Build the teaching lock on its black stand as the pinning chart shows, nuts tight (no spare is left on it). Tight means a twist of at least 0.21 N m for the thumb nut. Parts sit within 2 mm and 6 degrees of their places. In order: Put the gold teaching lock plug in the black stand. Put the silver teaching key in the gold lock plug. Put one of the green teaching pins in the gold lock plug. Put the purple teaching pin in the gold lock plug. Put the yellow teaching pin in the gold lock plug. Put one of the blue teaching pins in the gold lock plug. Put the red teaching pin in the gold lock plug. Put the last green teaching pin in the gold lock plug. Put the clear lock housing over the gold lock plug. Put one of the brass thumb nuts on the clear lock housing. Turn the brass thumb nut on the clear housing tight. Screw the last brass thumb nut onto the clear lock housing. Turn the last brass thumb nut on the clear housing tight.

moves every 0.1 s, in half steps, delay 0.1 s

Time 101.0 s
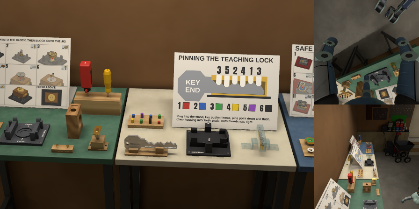C532 R352745578500600500455500589142t500418647i571541647m429541647e270657568

hold
R500496500
R500486500e500488500
R500474500e500474498
R500464500e500462498
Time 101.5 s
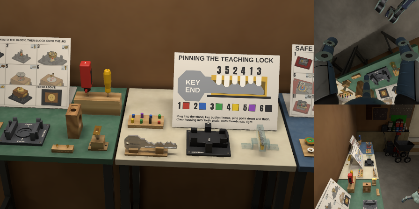C532 R352742578500600500455500589142t500418647i571541647m429541647e270657568

R500456500e498460498
R500448500e498460498
R500454500e498462498
R502460502e500462500
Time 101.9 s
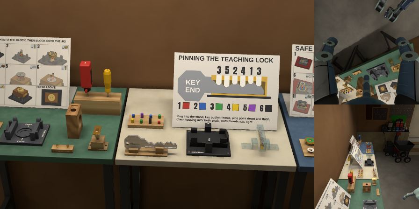C532 R352732578500600500455500589142t500418647i571541647m429541647e269648567

R502460502e500462500
R502460500e500460500
R500460500e500458500
R500460500e500456500
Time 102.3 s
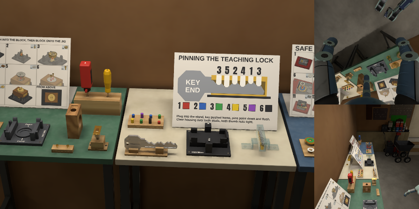C532 R353723578500600500455500589142t500418647i571541647m429541647e269640567

R502458500e500454500
R502454500e500452500
R502456502500500498500e500452500
R500458502e500452498
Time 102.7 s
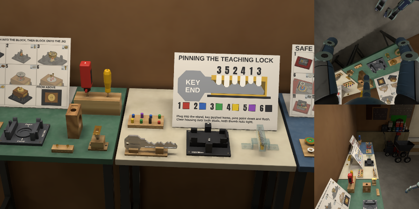C532 R353714578500600500455500589142t500418647i571541647m429541647e269630567

R500458500e502452500
R500464500e504452500
R500470500e506452500
R500478500500500502500e508458500
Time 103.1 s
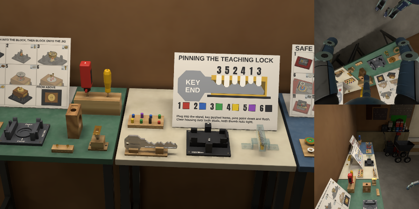C532 R353705578501600500455500589142t500418647i571541647m429541647e269620567

R498494498
hold
hold
hold
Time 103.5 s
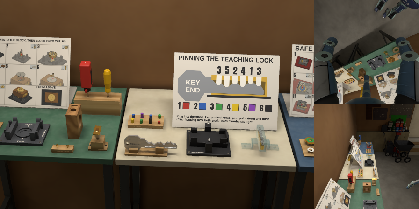C532 R353704578500600500455500589142t500418647i571541647m429541647e271614567

hold
hold
hold
B501499501
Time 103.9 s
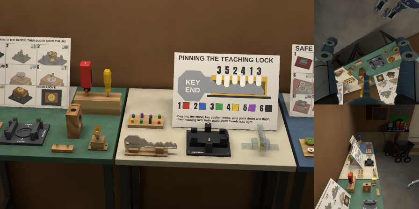C532 R353703578500600500455500589142t500418647i571541647m429541647e270614567

B502497502
B503496502
R502500500 B504494503
B504493504
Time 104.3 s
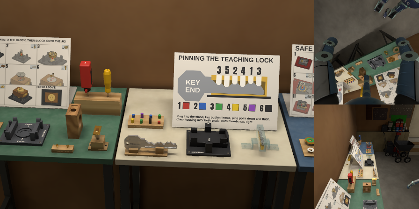C532 R354703578500600500455500589142t500418647i571541647m429541647e271614566

B505492504
B506491505
B507489506
B508488507
